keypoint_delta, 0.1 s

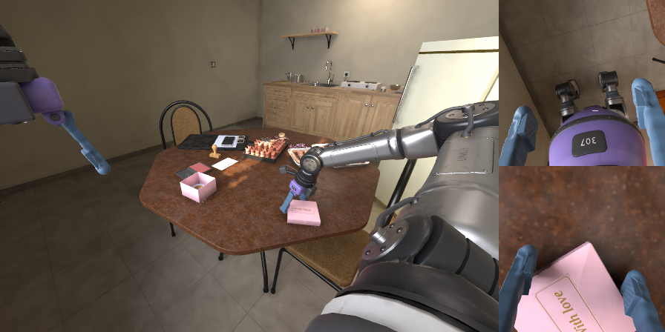R 165 471 577, -15 97 21, 81 0 59, 90. L -262 140 219, 0 100 0, 68 0 74, 100. Camera 492, 0 48 88, 100 0 0

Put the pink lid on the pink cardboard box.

R504500475500499517507501490 L500500500
